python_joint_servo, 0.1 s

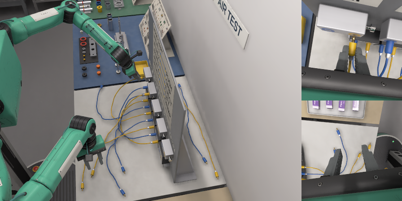R joints 102 71 -105 131 -97 91 -44, 433 -349 333, 5 -16 -99, -97 -25 -1, 40. L joints 80 42 -101 93 55 -58 64, 705 234 193, 47 0 -88, -1 -100 0, 14. Torso joints 832. Base. Camera 540 -935 1355, 13 64 -76, 98 -19 0
right.servo_j([1.773, 1.240, -1.836, 2.295, -1.699, 1.590, -0.774])
right.gripper.move(0.040)
left.servo_j([1.388, 0.734, -1.760, 1.619, 0.954, -1.009, 1.112])
left.gripper.move(0.014)
torso.move(0.832)
base.move(0.000, 0.000, 0.000)

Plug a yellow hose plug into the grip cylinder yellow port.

left.servo_j([1.387, 0.725, -1.756, 1.599, 0.962, -1.004, 1.099])
left.gripper.move(0.000)
